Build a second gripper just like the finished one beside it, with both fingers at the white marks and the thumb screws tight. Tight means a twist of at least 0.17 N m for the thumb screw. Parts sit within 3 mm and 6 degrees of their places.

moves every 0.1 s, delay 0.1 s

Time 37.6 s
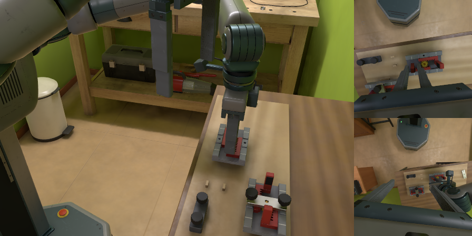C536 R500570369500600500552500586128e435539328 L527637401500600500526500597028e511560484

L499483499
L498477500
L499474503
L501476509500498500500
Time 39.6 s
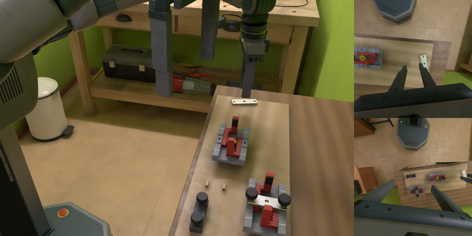C536 R500570369500600500552500586128e435539328 L546635462499600500501500600042e495568530

L507518526500497499500
L505514520500497499500
L503510514
L501506509
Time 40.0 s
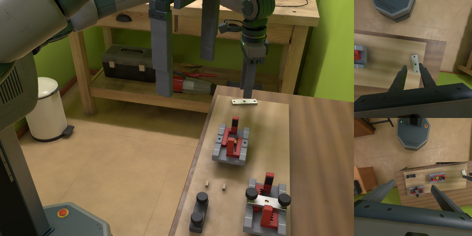C536 R500570369500600500552500586128e435539328 L548641470500600500497500600042e492571534

hold
hold
L499499500
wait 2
L499501500
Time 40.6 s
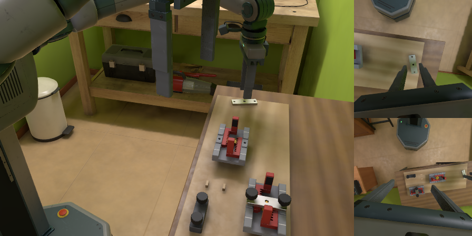C536 R500570369500600500552500586128e435539328 L548642471500600500497500600042e492572535

L499504500
L499509500501499500500
L500513500e503500496
L499515500
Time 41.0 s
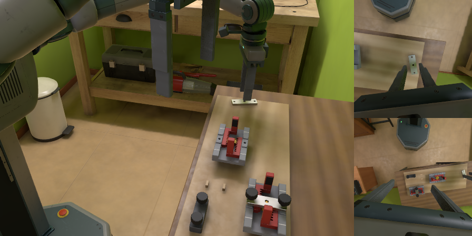C536 R500570369500600500552500586128e435539328 L548645471500600500497500600042e492572535

L499515500
L498513500
L499509500
hold
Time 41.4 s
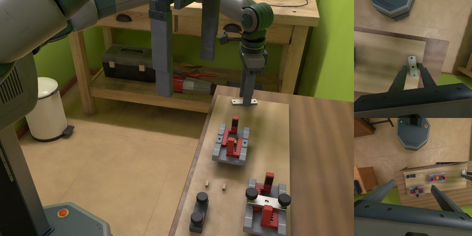C536 R500570369500600500552500586128e435539327 L549650471500600501496499600042e492573534

L499501500
hold
hold
hold
L498498500500500500460
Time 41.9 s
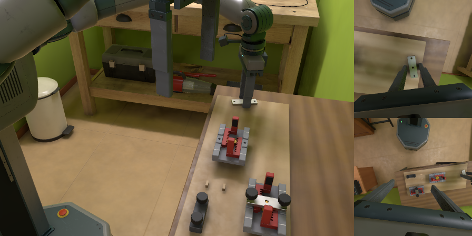C536 R500570369500600500552500586128e435539327 L549651471500600501496499600042e492573534

L498498500500500500460
L498498499500500500467
hold
hold
L499499500
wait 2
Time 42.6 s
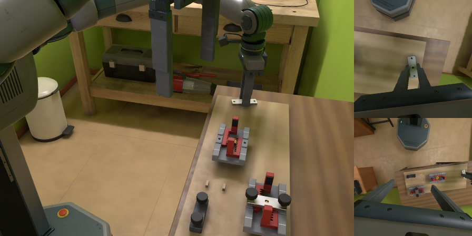C536 R500570369500600500552500586128e435539327 L549651471500600501496499600025e492573534

hold
L499496500
L498492500
L498485499
L498479498
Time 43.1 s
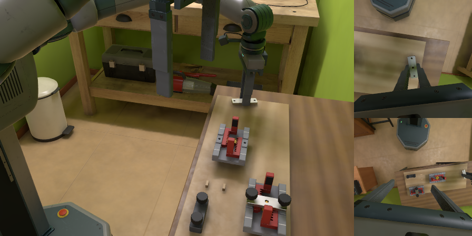C536 R500570369500600500552500586128e435539327 L548649471500600501496499600025e492573535

L498473495500501500500
L497469492500502500500
L495467487500503500500
L493467481500504500500
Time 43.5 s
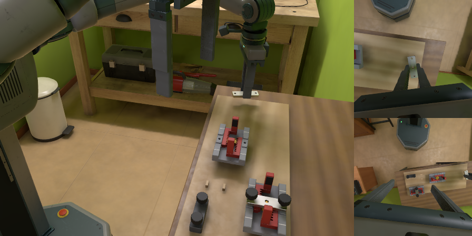C536 R500570369500600500552500586128e435539327 L548640469500600500498500600025e493570534

L489470472500505500500e509485484
L487473464500505500500
L484476456500506500500
L482479451500506500500
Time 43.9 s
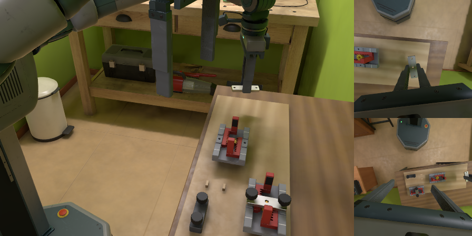C536 R500570369500600500552500586128e435539328 L544631458500600500504500600025e496565528

L483484450500506500500
L483488451500507500500e516487467
L482491452500507500500
L482492452500508500500
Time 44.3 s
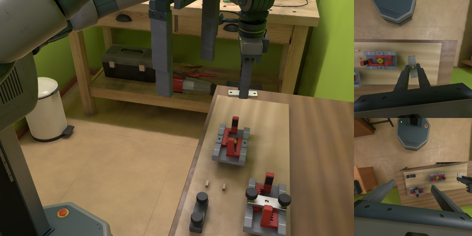C536 R500570369500600500552500586128e435539328 L539626442500600501512499599025e501561517

L481494452500508500500
L482495452500508500500
L483496453500507500500e512491462
L485498455499506500500
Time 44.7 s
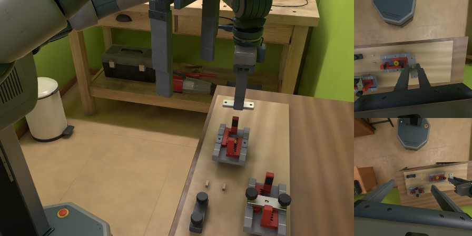C536 R500570369500600500552500586128e435539328 L534625426500600501521499598025e506558505

L487505457499505500500
L490513461
L493519473500501500500
L496522485
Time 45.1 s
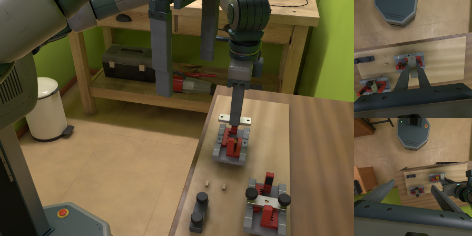C536 R500570369500600500552500586128e435539328 L530629413500600501525499597025e509558494

L498522495
L498520499
L498515500
L498510500e501504498
